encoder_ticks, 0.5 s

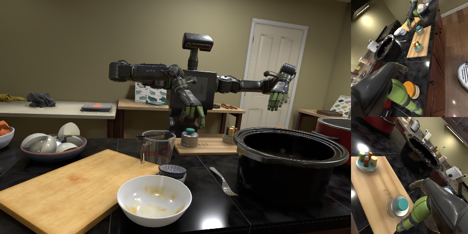R joints 100 48 -92 107 78 -61 35, 517 -131 111, 0 0 -100, 87 50 0, 96, tips 15 -12 123, 24 106 124, 7 106 125, -10 40 66, -22 39 59. L joints 77 89 -54 111 115 -78 -25, 378 358 171, 0 0 -100, -64 77 0, 96, tips 15 12 123, 21 -106 124, 4 -106 125, -13 -107 122, -28 -104 102. Torso joints 472. Base. Camera 1348 -400 325, -95 23 -22, 21 97 8
3184,2589,1000,3265,2935,1353,2441,96,15,-12,123,24,106,124,7,106,125,-10,40,66,-22,39,59,2925,3062,1433,3310,3351,1160,1760,96,15,12,123,21,-106,124,4,-106,125,-13,-107,122,-28,-104,102,472,0,0,2048

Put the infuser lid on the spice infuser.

3149,2593,988,3282,2893,1378,2458,60,15,10,124,24,82,125,7,83,125,-10,40,66,-21,39,59,2925,3062,1433,3310,3351,1160,1760,96,15,12,123,21,-106,124,4,-106,125,-13,-107,122,-28,-104,102,472,0,0,2048
